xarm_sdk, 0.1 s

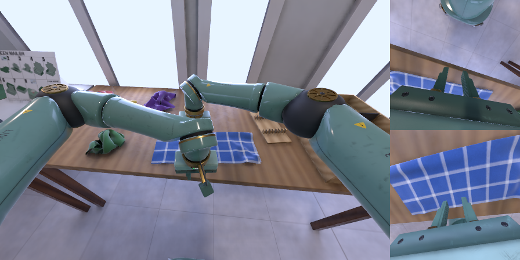R 549 39 83, -8 -1 -100, 12 -99 0, 32. L 390 21 82, 7 1 -100, -11 99 0, 32. Base. Head 5 45. Camera 191 7 494, 70 6 -71, 9 -100 0
right.set_servo_cartesian([549.1, 39.1, 83.5, 179.9, 4.4, 6.8])
right.set_gripper_position(247)
left.set_servo_cartesian([389.6, 21.3, 82.1, 180.0, 4.1, -173.6])
left.set_gripper_position(246)
base.move(0.0, 0.0, 0.0)
head.move(4.9, 45.1)

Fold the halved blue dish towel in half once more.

right.set_servo_cartesian([549.3, 39.2, 83.5, 179.9, 4.4, 6.8])
left.set_servo_cartesian([389.7, 21.7, 82.0, 180.0, 4.1, -173.7])
base.move(3.6, 8.3, 0.0)
head.move(5.0, 45.2)
